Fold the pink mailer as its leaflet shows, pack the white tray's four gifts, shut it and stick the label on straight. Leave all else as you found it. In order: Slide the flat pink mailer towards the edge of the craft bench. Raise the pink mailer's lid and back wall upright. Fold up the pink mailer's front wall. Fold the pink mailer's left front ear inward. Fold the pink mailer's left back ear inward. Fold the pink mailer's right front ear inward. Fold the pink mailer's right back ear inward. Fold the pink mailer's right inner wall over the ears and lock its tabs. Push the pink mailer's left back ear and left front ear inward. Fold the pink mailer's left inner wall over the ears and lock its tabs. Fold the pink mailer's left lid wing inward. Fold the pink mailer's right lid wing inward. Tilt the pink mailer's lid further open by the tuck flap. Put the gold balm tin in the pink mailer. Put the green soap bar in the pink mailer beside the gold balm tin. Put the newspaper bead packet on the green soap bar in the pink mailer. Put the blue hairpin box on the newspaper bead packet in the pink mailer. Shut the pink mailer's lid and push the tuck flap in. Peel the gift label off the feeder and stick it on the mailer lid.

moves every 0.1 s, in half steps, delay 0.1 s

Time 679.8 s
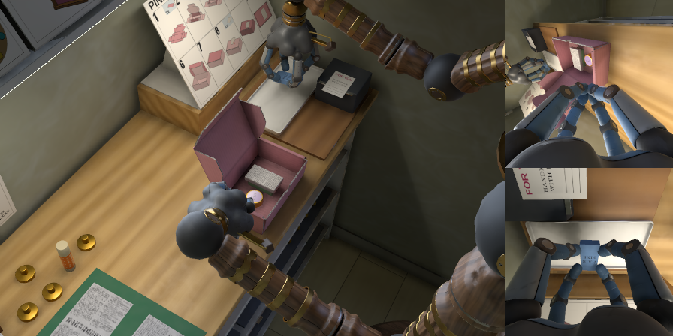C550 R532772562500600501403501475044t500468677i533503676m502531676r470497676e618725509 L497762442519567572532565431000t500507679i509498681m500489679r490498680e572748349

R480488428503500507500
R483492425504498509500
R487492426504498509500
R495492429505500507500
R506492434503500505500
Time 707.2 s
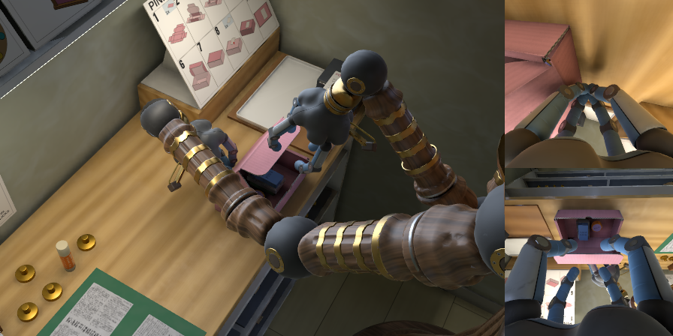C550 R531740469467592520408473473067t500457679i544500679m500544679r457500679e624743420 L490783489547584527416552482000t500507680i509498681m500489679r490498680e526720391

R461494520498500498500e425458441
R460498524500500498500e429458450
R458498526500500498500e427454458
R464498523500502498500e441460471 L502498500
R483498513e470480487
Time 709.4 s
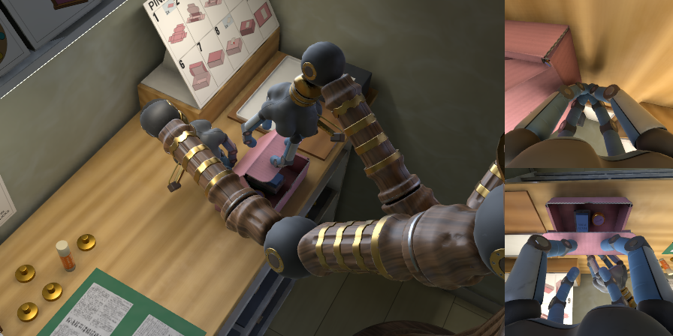C550 R519746477473595517406477475067t500457679i543500679m500544679r457500679e602726397 L490783489547584527416552482000t500507680i509498681m500489679r490498680e526720391

R514518493500500498500e513504497
R514518493
R511520494
R509520494498500500500
R509520496i500500501
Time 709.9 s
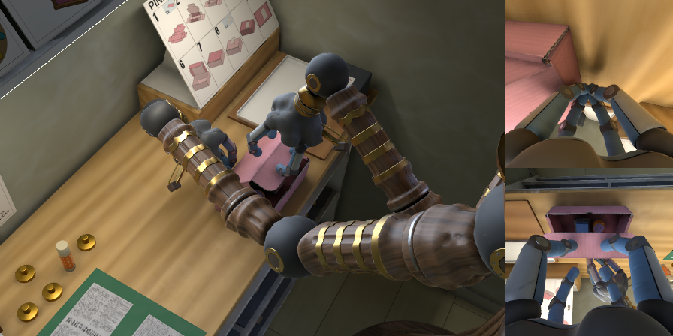C550 R522752475474595517406478475067t500457679i543500678m500544679r457500679e607727395 L490783489547584527416552482000t500507680i509498681m500489679r490498680e526720391

R509522496
R507522497
R504522499
R502522500
R502522502i501501500
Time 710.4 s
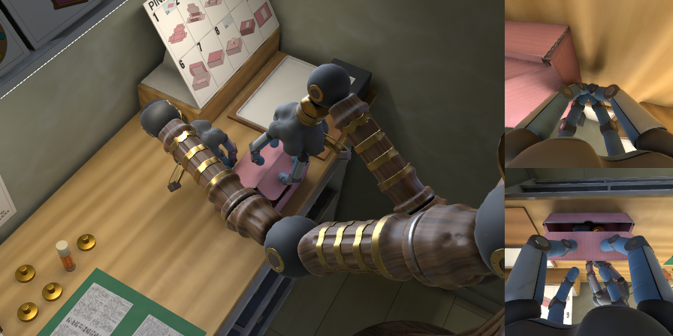C550 R523758474474595516406478475067t500457679i543499679m500544679r457500679e611729395 L490783489547584528416552482000t500507680i509498681m500489679r490498680e526720391

R500522500502500502500
R500514500i500501500
hold
hold
R498504502500500498500i499502500
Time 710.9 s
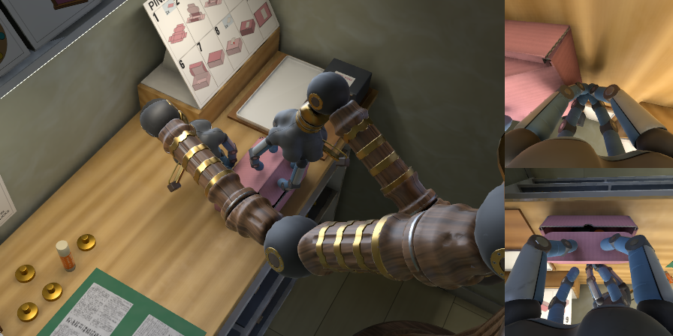C550 R523762474473595516406478475067t500457679i544499679m500544679r457500679e613730395 L490783489547584527416552482000t500507680i509498681m500489679r490499680e526720391

R495508503499500496500
R497510503497502495500i498503500
R497512503497502495500
R497512503499500496500i498504500
R498510502i497504500
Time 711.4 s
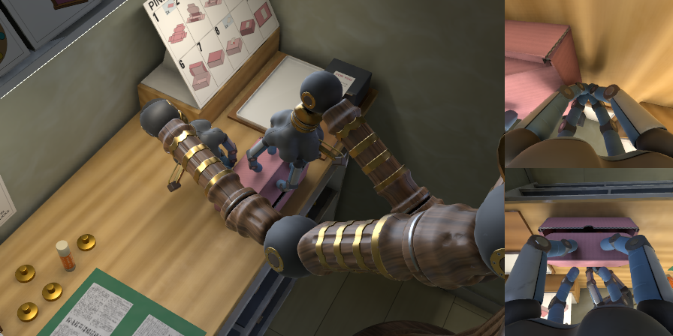C550 R522764474477596514405481476067t500457679i545499679m500544679r457500679e610730396 L490783489547584527416552482000t500507680i509498681m500489679r490499680e526720391

R500508502500500500500
hold
Ri497504500
hold
hold
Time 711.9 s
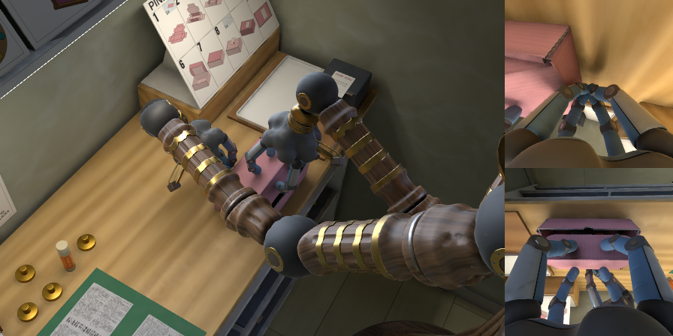C550 R522766475478597513405482475067t500457679i544499679m500544679r457500679e609730397 L490783489547584527416552483000t500507680i509498681m500489679r490499680e526720391

R502506498502502502500i497504499
R504510499503502505500
R507512497505500507500
R507510497504500509500
R509510498506502509500
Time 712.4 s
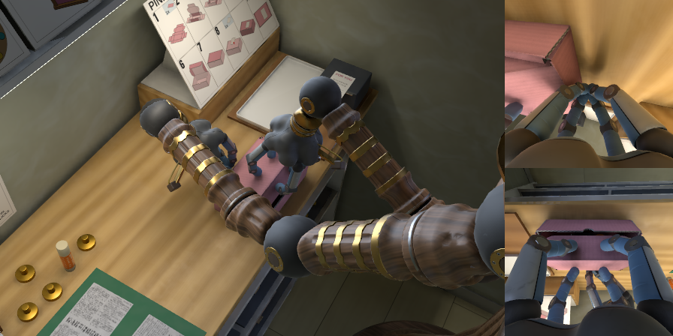C550 R523768474476596515405480475067t500457679i543500679m500544679r457500679e613731396 L490783489547584527416552483000t500507680i509498680m500489679r490499680e526720391

R507512497508502510500
R507512497508500510500
R505512497506500509500
Rm500499499
R502502500
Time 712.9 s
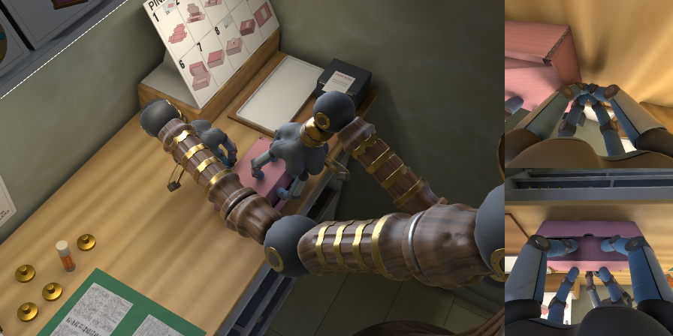C550 R524771473468593520407473474067t500457679i543501679m500544679r457500679e623733395 L490783489547584527416552483000t500507680i509498681m500489679r490499680e526720391

Ri499503499
hold
hold
R505500497497502495500i499502500
R509500496494502489500m500499500
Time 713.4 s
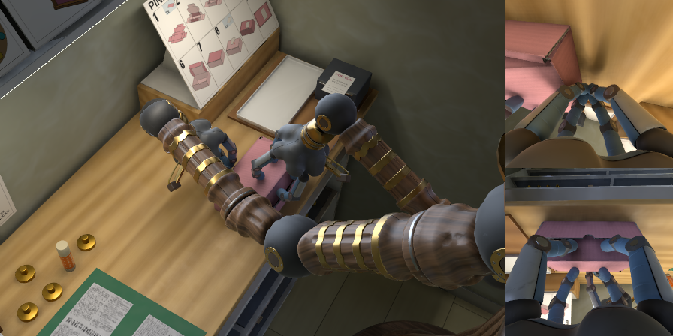C550 R524771473468593520407474474067t500457679i543501678m499544679r456500679e624733394 L490783489547584527416552483000t500507680i509498681m500489679r490499680e526720391

R509500496493500486500i498502500r501499500
R509502496491500486500m502498500
R511504496491500486500i500498500
R513506495491500486500i501498500m503498500
R511508494491500486500r501499500
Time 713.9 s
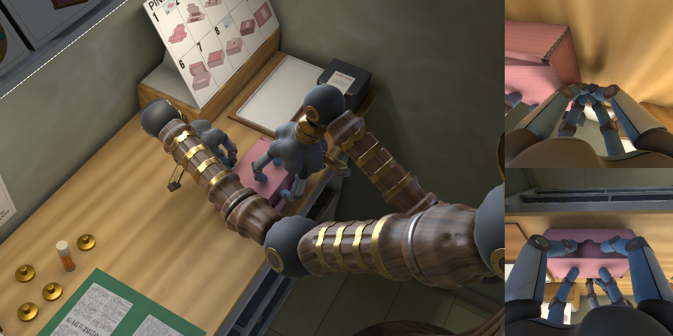C550 R526772472480597513404483476068t500457679i542501678m499544679r456501679e616732396 L490783489547584527416552482000t500507680i509498681m500489679r490498680e526720391

R509510496492500488500m503497500r501499500
R507512497494500489500
R507514497494500491500
R504516499495500493500
R504516499m501499500r499500500
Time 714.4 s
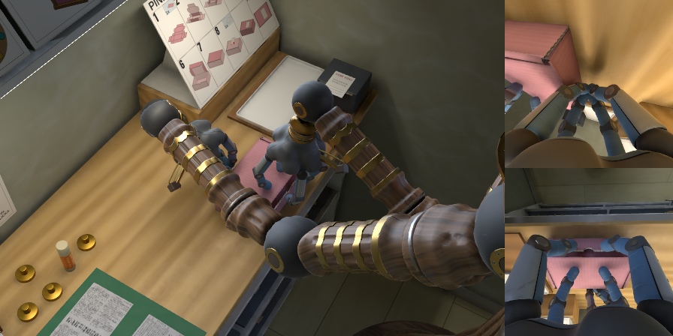C550 R528775471490599506403492477066t500457679i543500679m501543679r457500679e610731398 L490783489547584528416552482000t500507680i509498681m500489679r490498680e526720391

hold
R504504499
Rm501500500
Rm501500500
hold
R504498501m500500501r500501500
R504490501500500500500
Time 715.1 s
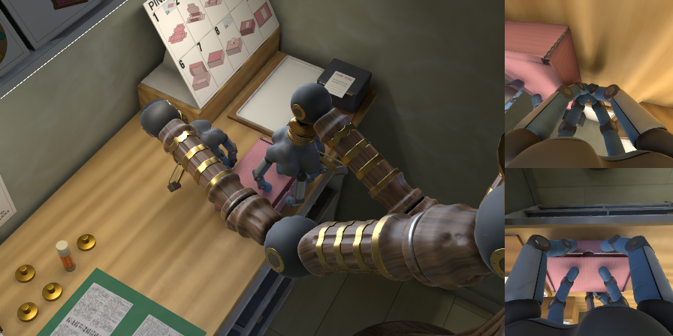C550 R528776471490599506403492477066t500457679i543500679m500542678r457500678e610731398 L490783489547584527416552482000t500507680i509498681m500489679r490498680e526720391

R502484500502500502500
R502482500503500503500m500501500
R502484500503500505500
R500484500503500505500r500499500
R500484500503500505500
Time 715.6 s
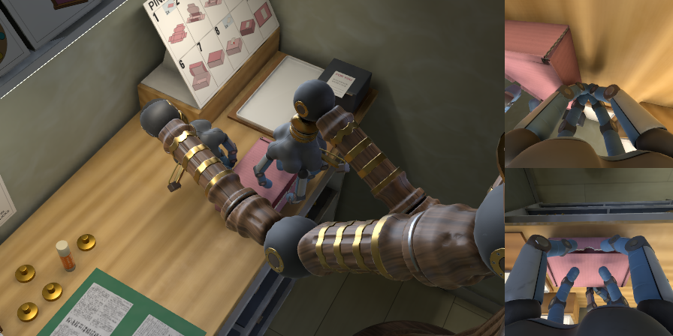C550 R529773471488599508403490477067t500457679i543500679m500543679r457501679e611731398 L490783489547584527416552482000t500507680i509498681m500489679r490498680e526720391

R500484500
R500490500502500502500
hold
hold
hold
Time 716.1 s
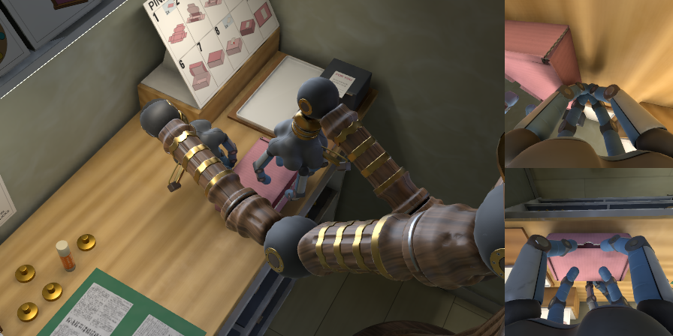C550 R528770471485598510404488476067t500457679i543500679m500544679r457500679e612731397 L490783489547584527416552482000t500507680i509498681m500489679r490498680e526720391

R500490508505488495500t500506500i495500500m500493499r505500500e485500511
R499480516510474490500t500511500i490500500m500488499r510500500e473496513
R498476520513470488500t500512500i489500500m500487500r511500500e466490505
R499478522513470488500t500505500i489500500m500490500r512500500e468486497
R501480523513472488500t500505500i495500500m500495500r505500500e472484496
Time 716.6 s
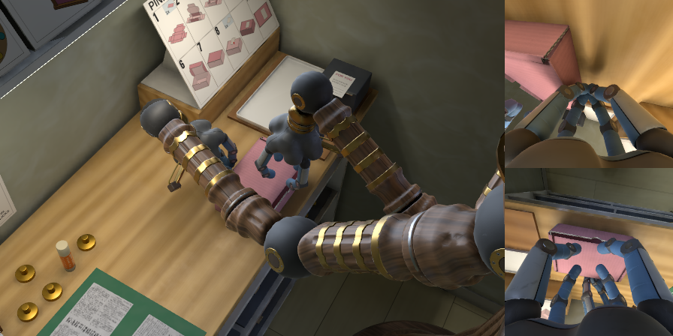C550 R527766475491598515409497459044t500468679i533500679m500532679r466500679e608730399 L490783489547584527416552482000t500507680i509498681m500489679r490498680e526720391

R503482523513472488500i496500500m500497500r505500500e476486497
R505482524513470488500t500504498i496500498m500495498r503500498e478488495
R505482524515470489500t500501500i498500500m500499500r502500500e481488494
R507484526515472489500e483488492
R507488524513472486500e485490493
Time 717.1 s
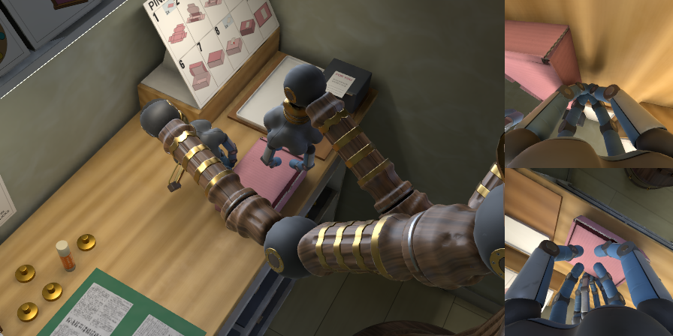C550 R528761483496597524425514435035t500472678i527500678m500527678r472500678e602727397 L490783489547584527416552482000t500507680i509498681m500489679r490498680e526720391

R507488524513472486500e491492496
R509488526515472489500e502506509
R512488529515470489500e512516519
R514490530513470488500e509512514
R515492528513472488500e505504503
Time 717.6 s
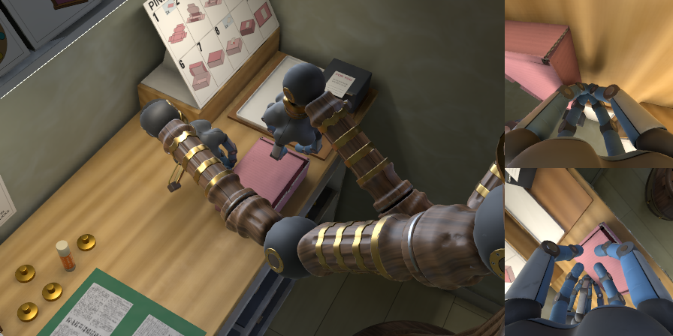C550 R530757491499593536449530420036t500472679i528500679m500528679r472500679e602727398 L490783489547584528416552482000t500507680i509498681m500489679r490498680e526720391

R515496528513472488500e512512511
R513496527513470488500e521522525
R514496530513470488500
R514496530513472488500
R516498530515472489500
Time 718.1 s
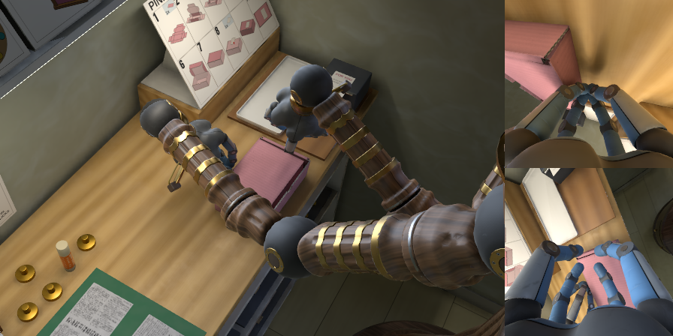C550 R533756499499589546477545414036t500472679i528500679m500528679r472500679e607732402 L490783489547584528416552482000t500507680i509498681m500489679r490498680e526720391

R516500532516478483500
R518502532519484479500
R518504532521486478500
R520506533521486478500
R521506535521486478500
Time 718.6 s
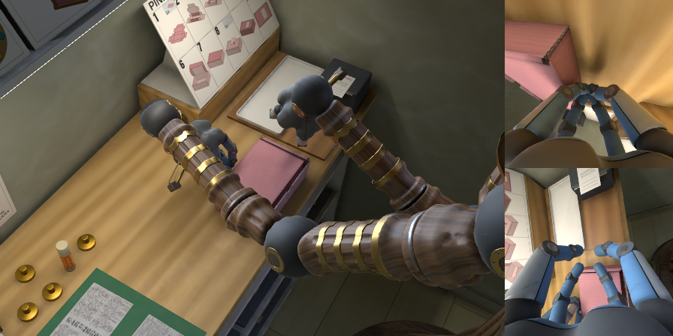C550 R537756509504579561503561421036t500472679i528500679m500528679r472500679e616738412 L490783489547584527416552482000t500507680i509498681m500489679r490498680e526720391

R523508538521486476500
R525512536519486476500
R527514536519486477500
R527512536519488479500
R527512534519488479500
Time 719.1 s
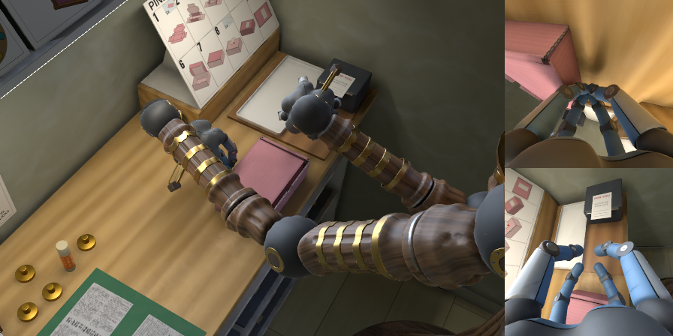C550 R543759520511564576528572436036t500472679i528500679m500528679r472500679e627745426 L490783489547584527416552482000t500507680i509498681m500489679r490498680e526720391

R522512529516490483500e536512551
R521510525513492486500e517502497
R523510517511494488500
R521510515509494488500
R514506509506496491500
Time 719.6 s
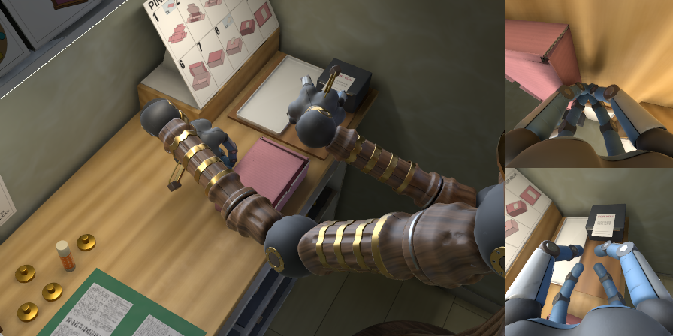C550 R548761528513551585544574449036t500472679i528500679m500528679r472500679e636747432 L490783490547584527416552482000t500507680i509498681m500489679r490498680e526720391

hold
hold
hold
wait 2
R505496497
hold
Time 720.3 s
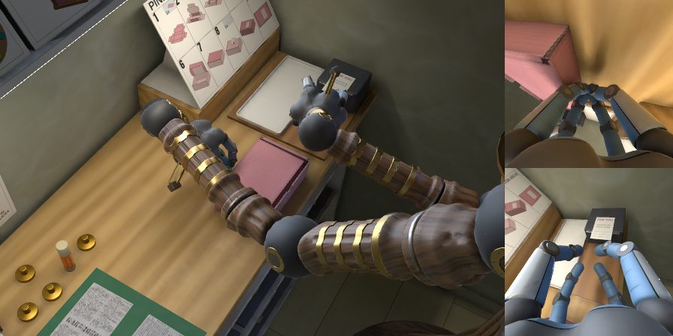C550 R549762528513549586547574451036t500472679i528500679m500528679r472500679e636747430 L490783490547584527416552482000t500507680i509498681m500489679r490498680e526720391

R502498498
hold
hold
R503504503500504498500
R505508507503508495500
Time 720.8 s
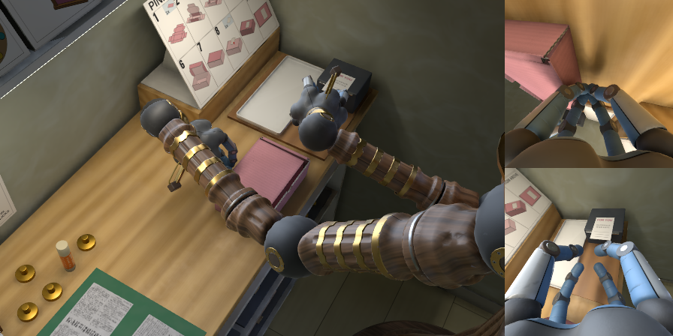C550 R549762528513549586547574451036t500472679i528500679m500528679r472500679e636746429 L490783489547584527416552482000t500507680i509498681m500489679r490498680e526720391

R506510509504510493500e503508609
R510510510504510491500
R517514516502514488500
R520516521503516486500
R517512526505518485500
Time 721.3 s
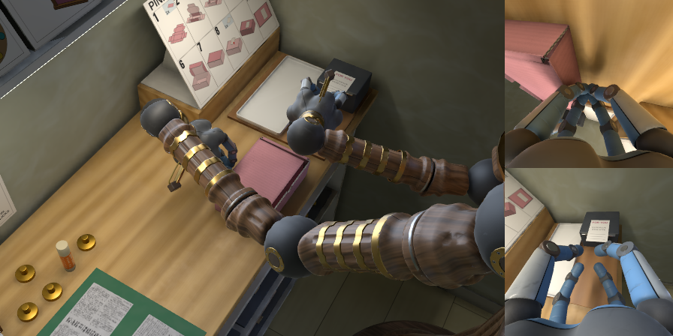C550 R551765531525544586548572449036t500472679i528500679m500528679r472500679e637747456 L490783490547584527416552482000t500507680i509498681m500489679r490498680e526720391

R515514526505522485500e457482569
R515514528505520485500e454486535
R515518528507516485500e462492514
R519520528511512486500e475496503
R522518531515504489500e490500492
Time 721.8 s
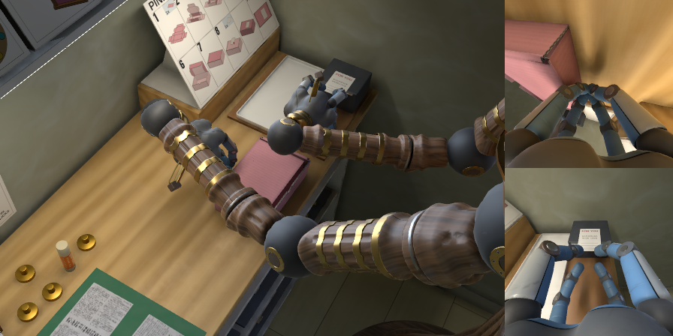C550 R556769539545533583549568446036t500472679i528500679m500528679r472500679e628744471 L490783490547584527416552482000t500507680i509498681m500489679r490498680e526720391

R524514534512500492500e501502486
R524506534e505504487
R517500526
R510498512
hold
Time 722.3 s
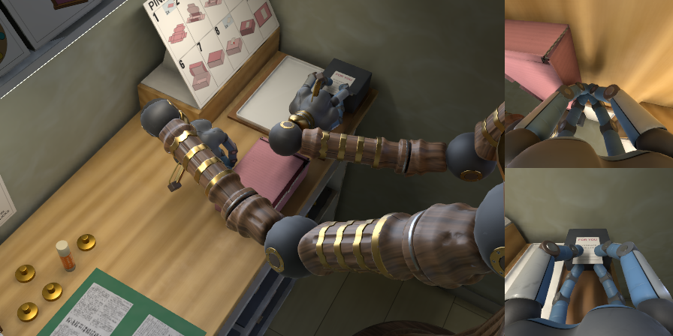C550 R561772548549524584552569450036t500472679i528500679m500528679r472500679e629745467 L490783490547584527416552482000t500507680i509498681m500489679r490498680e526720391

hold
R500498498
hold
hold
R500498498
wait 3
R500500500t500505500i495500500m500495500r505500500
hold
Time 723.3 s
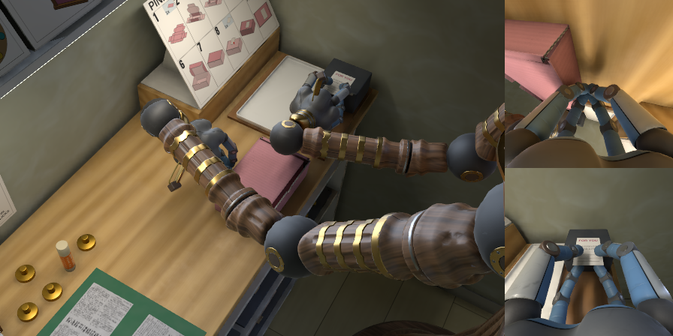C550 R561772549549524584552569450036t500472679i528500679m500528679r472500679e629745467 L490783490547584527416552482000t500507680i509498681m500489679r490498680e526720391

Rt500505500i495500500m500495500r505500500
Rt500505500i495500500m500495500r505500500
Rt500505500i495500500m500495500r505500500
Rt500505500i495500500m500494500r506500500
Rt500505500i494500500m500494500r506500500
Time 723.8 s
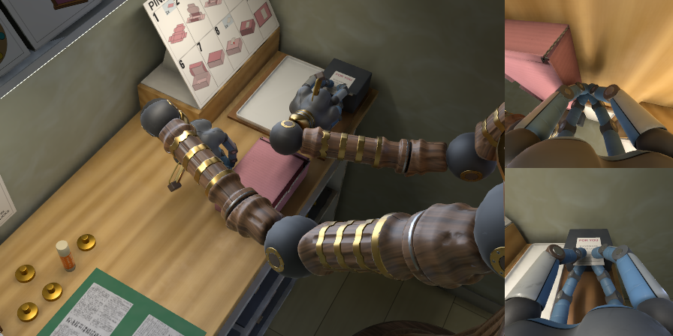C550 R561772549549524584552569450019t500481679i520500679m500520679r480500679e629745467 L490783490547584527416552482000t500507680i509498681m500489679r490498680e526720391

Rt500505500i494500500m500494500r506500500
Rt500505500i494500500m500494500r506500500
Rt500506499i494500499m500494499r506500499
Rt500506499i493500499m500493499r507500499
Rt500503498i495500497m500495497r505500497
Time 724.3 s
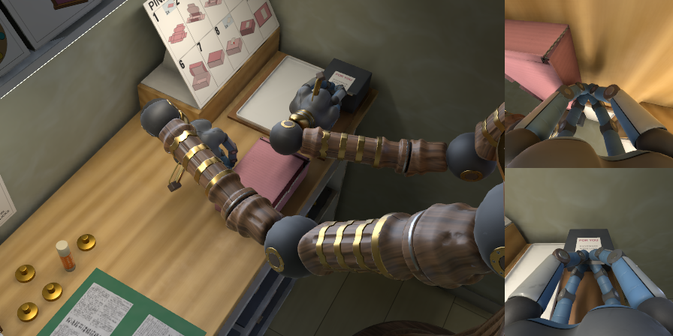C550 R561772549549524584552569450005t500488680i513500680m500513680r487500680e629745467 L490783490547584527416552482000t500507680i509498681m500489679r490498680e526720391

Rt500506496i489500493m500489493r511500493
Rt500510494i484500490m500485490r516500490
Rt500510494i484500490m500484490
Ri485500491m500485491r515500491
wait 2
Rt500506496i490501494m500490494r510500494
Rt500507496i489501493m500488493r511500493
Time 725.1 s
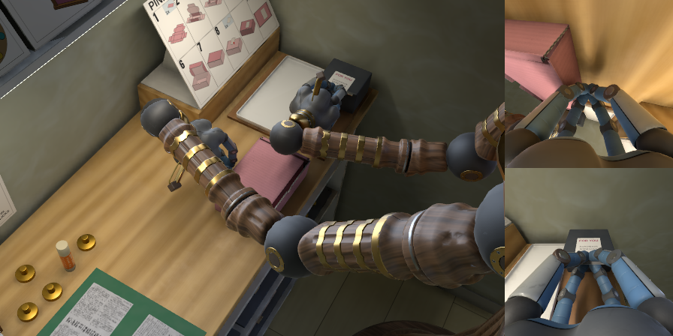C550 R561772549549524584552569450002t500489678i511500679m500511679r489500679e629745467 L490783490547584527416552482000t500507680i509498681m500489679r490498680e526720391

Rt500508495i488501492m500487492r513500492
Rt500509495i486501492m500485491r514500491
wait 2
R499494496
R499488494
R498484491
R498484491
R497484493t500506497i491501495m499489494r510500495
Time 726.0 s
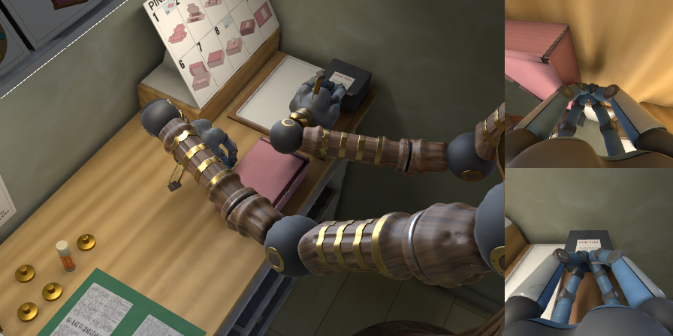C550 R561771548549524584552569450002t500489678i511500678m500511678r489500678e629745467 L490783490547584527416552482000t500507680i509498681m500489679r490498680e526720391

R498486491
R498488491m500490494
R498488491r510500494
R498488489
R496490489
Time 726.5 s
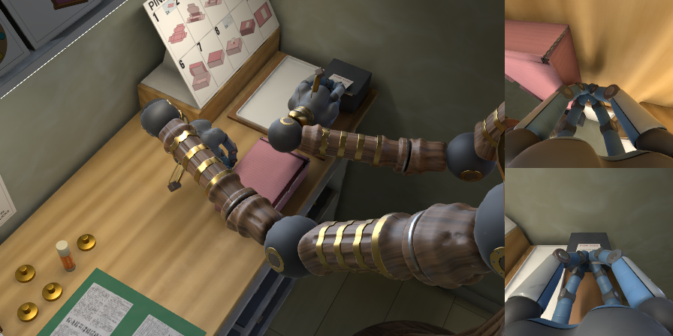C550 R560767547549524584552569450002t500489679i511500679m500511679r489500679e628745467 L490783490547584527416552482000t500507680i509498681m500489679r490498680e526720391

hold
R500496498
hold
hold
R490468478 L495494503500502500500
R479444457500496500500e483500486 L488488508498502502500
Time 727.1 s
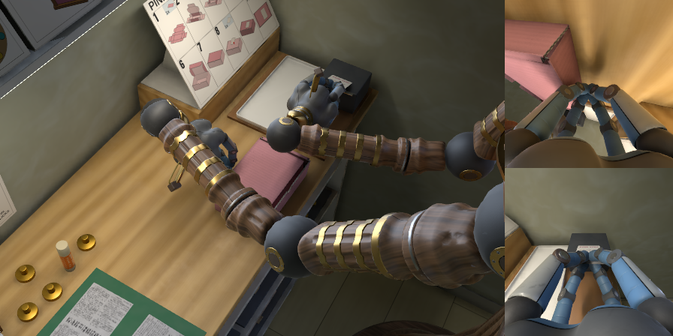C550 R559766545549524584552569450002t500489679i511500679m500511678r489500678e628744468 L490783490547584527416552482000t500507680i509498681m500489679r490498680e526720391

R476454448500484498500t500507496i490501494m500488493r512500493e502508453 L484484507496502501500
R483474445500474498500t500508495i488502493m500487492r514500492 L487484505496502501500
R485482446502468500500t500509495i487502493m500486492r515500491 L491484506498502502500
R486484448502466500500 L495484505498504502500
R486486448502466498500m500486491 L497484503495504503500
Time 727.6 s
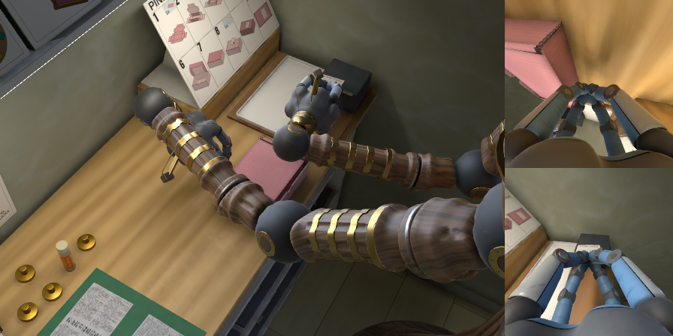C550 R553757533534525591560569459002t500489678i511500678m500511678r489500678e633747454 L487780492547585524416551483000t500507680i509498681m500489679r490498680e522714395

R488486452502468498500 L499484504493502505500
R492492472502478498500
Re512500492
R500500498t500507496i490501494m500488493r513499492 L500498498
R500500498502500500500t500505497i492501496m500490495r510499494
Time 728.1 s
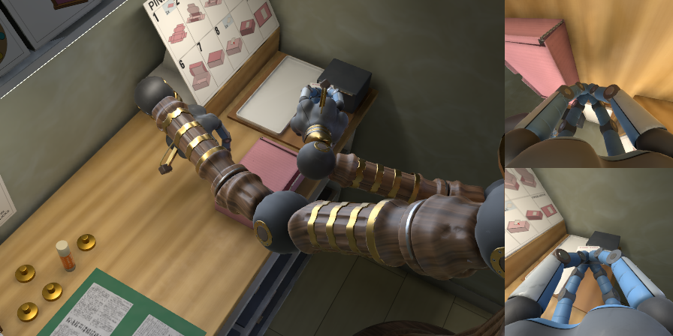C550 R549754524514524596568569473002t500489678i511500679m500511678r489500678e642748438 L486777492545587520414549482000t500507680i509498681m500489679r490498680e520711398

Re499502516
Rm500490494
Ri492501495
Re497500516
hold
